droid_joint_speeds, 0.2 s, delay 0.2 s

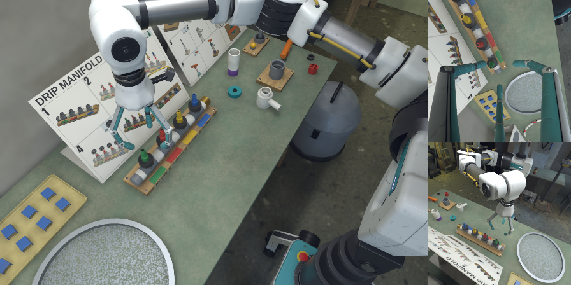R joints 107 6 -88 63 -81 98 115, 590 106 207, 0 0 -100, -55 84 0, 72, tips 0 -42 200, 37 21 199, -37 22 200. Torso joints 279. Base. Camera 223 403 827, 29 -49 -82, -85 -52 1

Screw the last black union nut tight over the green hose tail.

done
